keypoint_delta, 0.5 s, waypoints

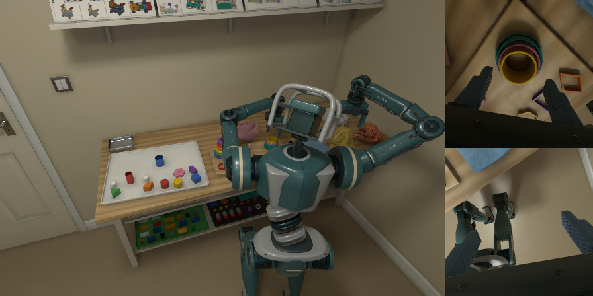R 583 620 1026, 0 100 0, 100 0 0, 110. L 287 793 1239, 0 100 0, 63 0 -77, 69. Base. Camera 909, -1 59 81, 100 1 0

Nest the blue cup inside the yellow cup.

L389491523496500505505500494 B500500500
